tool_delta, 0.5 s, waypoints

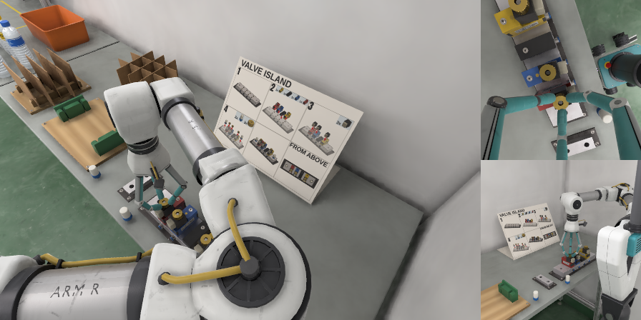R -179 585 374, 0 100 0, -100 0 4, 18, tips 0 -16 198, 14 8 199, -12 9 199. Base. Camera 696, 2 75 66, 100 -2 0

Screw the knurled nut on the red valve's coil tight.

R500499500500500501507t500496500i502501500m495501501
